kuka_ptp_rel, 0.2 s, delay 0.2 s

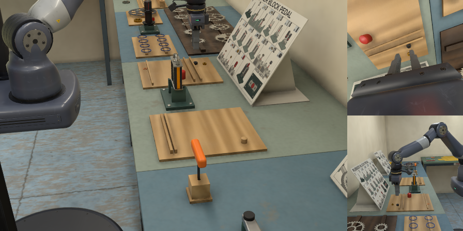R joints -28 59 51 0 70 -149, 595 280 940, 0 0 -100, 6 100 0, 26. Torso joints 540. Base. Camera 295 -1205 1456, 13 87 -47, 99 -15 -2

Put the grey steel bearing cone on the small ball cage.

PTP_REL {A1 -0.11, A2 1.81, A3 -0.53, A4 -0.17, A5 -0.91, A6 -0.50}
